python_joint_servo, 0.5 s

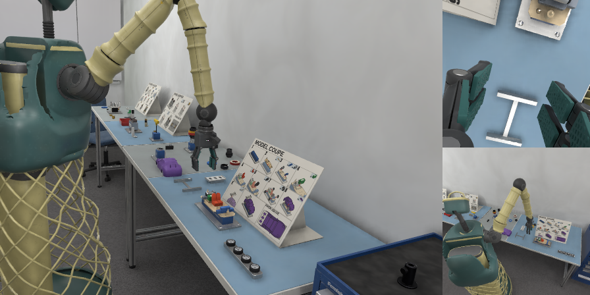R joints 154 30 -50 130 11 -11 54, 332 -627 990, -1 0 -100, -85 52 0, 66. Torso joints 756. Base. Camera -867 -1480 1472, 81 52 -26, 55 -83 6
arm.servo_j([2.694, 0.526, -0.877, 2.275, 0.195, -0.195, 0.945])
arm.gripper.move(0.066)
torso.move(0.756)
base.move(0.000, 0.000, 0.000)

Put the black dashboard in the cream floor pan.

arm.servo_j([2.602, 0.408, -0.658, 2.332, 0.313, -0.152, 1.063])
